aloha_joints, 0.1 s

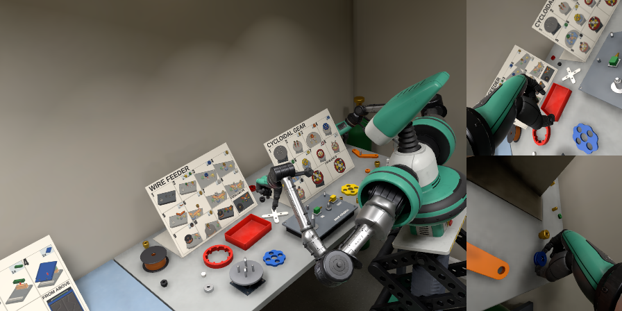R joints 121 81 -123 84 118 -40 -67, 569 -484 15, 25 -23 -94, 67 74 0, 18, tips 15 23 125, 15 69 126, 6 44 74, -10 40 66, -21 39 59. L joints 28 69 16 125 88 -85 -8, 454 305 206, 17 5 -98, -76 64 -10, 33, tips 15 -14 124, 15 -79 126, 7 -44 74, -10 -41 66, -21 -39 59. Torso joints 179. Base. Camera -352 1464 1169, 56 -68 -48, -81 -58 -12
[0.488, 1.210, 0.284, 2.175, 1.533, -1.481, -0.147, 0.34, 0.015, -0.014, 0.124, 0.015, -0.079, 0.126, 0.007, -0.044, 0.074, -0.010, -0.041, 0.066, -0.021, -0.039, 0.059, 2.116, 1.416, -2.146, 1.464, 2.057, -0.692, -1.162, 0.19, 0.015, 0.023, 0.125, 0.015, 0.069, 0.126, 0.006, 0.044, 0.074, -0.010, 0.040, 0.066, -0.021, 0.039, 0.059, 0.179, 0.000, 0.000, 0.000]

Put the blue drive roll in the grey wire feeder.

[0.487, 1.208, 0.288, 2.175, 1.533, -1.483, -0.147, 0.35, 0.015, -0.013, 0.125, 0.015, -0.080, 0.126, 0.007, -0.044, 0.073, -0.010, -0.041, 0.066, -0.021, -0.039, 0.059, 2.133, 1.426, -2.130, 1.469, 2.044, -0.727, -1.156, 0.02, 0.016, 0.038, 0.121, 0.017, 0.053, 0.121, 0.006, 0.044, 0.071, -0.010, 0.040, 0.063, -0.021, 0.039, 0.056, 0.179, 0.000, 0.000, 0.000]
